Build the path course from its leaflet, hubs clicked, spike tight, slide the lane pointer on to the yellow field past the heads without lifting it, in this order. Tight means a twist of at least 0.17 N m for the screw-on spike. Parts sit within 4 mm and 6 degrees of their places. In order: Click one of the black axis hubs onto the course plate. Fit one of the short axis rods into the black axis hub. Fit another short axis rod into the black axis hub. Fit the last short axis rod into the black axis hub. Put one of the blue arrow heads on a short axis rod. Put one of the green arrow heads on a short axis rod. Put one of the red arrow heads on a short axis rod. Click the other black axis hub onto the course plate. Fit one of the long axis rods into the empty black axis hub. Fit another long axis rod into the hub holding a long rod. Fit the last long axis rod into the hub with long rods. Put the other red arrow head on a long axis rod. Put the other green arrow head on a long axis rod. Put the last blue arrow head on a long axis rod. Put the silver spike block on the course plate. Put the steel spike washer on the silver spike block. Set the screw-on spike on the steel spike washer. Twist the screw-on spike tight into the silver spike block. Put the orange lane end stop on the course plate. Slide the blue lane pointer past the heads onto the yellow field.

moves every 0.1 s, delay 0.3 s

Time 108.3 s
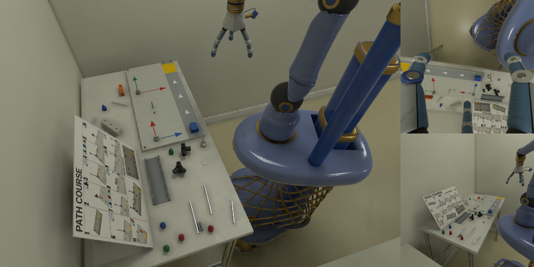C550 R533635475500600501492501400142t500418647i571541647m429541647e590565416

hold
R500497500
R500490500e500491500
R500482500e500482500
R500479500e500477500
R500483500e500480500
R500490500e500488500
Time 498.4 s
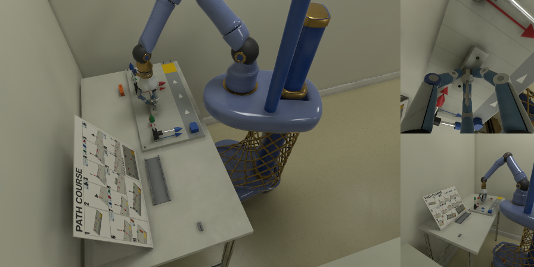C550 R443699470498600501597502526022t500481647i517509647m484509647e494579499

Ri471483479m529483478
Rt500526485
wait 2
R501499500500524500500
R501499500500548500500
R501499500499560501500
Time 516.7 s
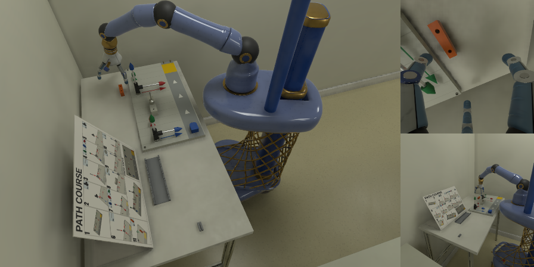C550 R391698521483598512421479558140t500422647i568539646m432539646e471606485

hold
R500500500
hold
R500501500
R499502499
R499504498
R498505498
R498504498
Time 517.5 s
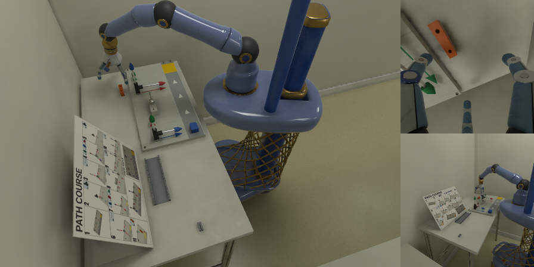C550 R391698521483598512421479558140t500422647i568539646m432539646e471606485

R498504498
R499505498
R499505498
R499505499
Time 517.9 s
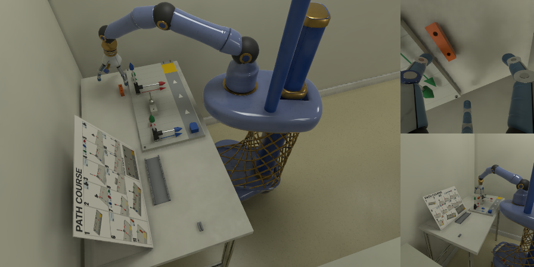C550 R390700520483598512421479558140t500422647i568539646m432539646e470608485

R499505499
R499505499
R498504498500499501500
R498505498
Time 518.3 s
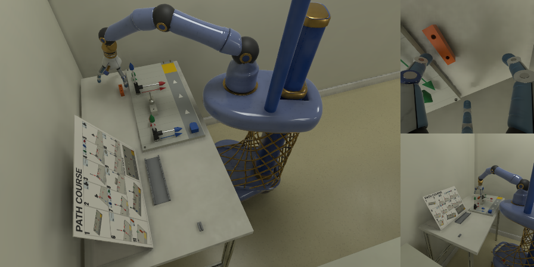C550 R390703520484598512421480558140t500422647i568539646m432539646e470609485

R499505499
R499505499
R499505499
R500505499
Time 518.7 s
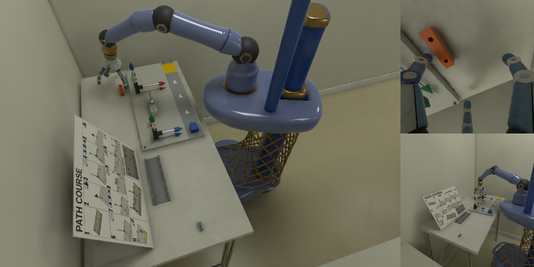C550 R389705519483598512421479557140t500422647i568539646m432539646e469611485

R500505499
R500505499
R499505499
R499504500
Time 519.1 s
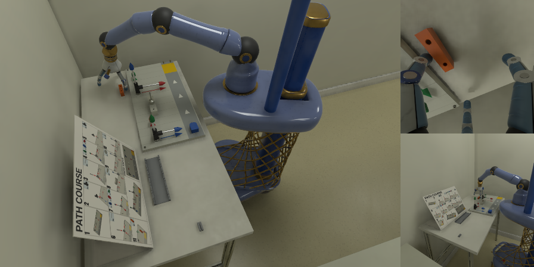C550 R389707519483598512420479557140t500422647i568539646m432539646e469612485

R500500500
hold
hold
hold
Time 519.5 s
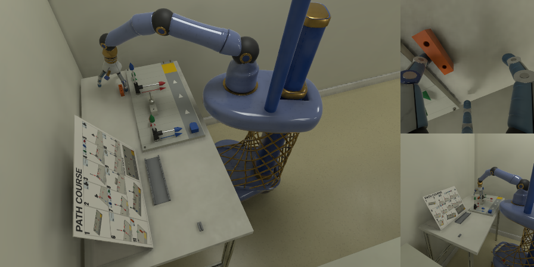C550 R388708518483598512420479557141t500422646i568539646m432539646e468613485

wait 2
R500499500
hold
R498499500
R496499499
R494500498
R493500497
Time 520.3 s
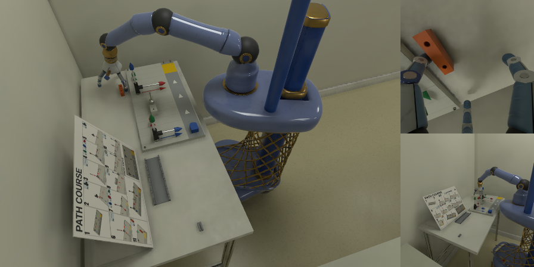C550 R388708518483598512421479557141t500422647i568539646m432539646e468613485

R492499497
R492499497
R492500497
R492500497500500500500
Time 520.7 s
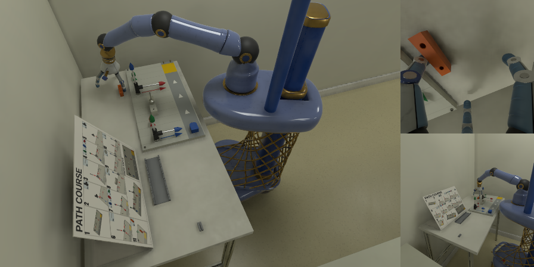C550 R385708517483598512421479557141t500422647i568539646m432539646e467616485

R494500498
R495500498
R498498499
R501495500
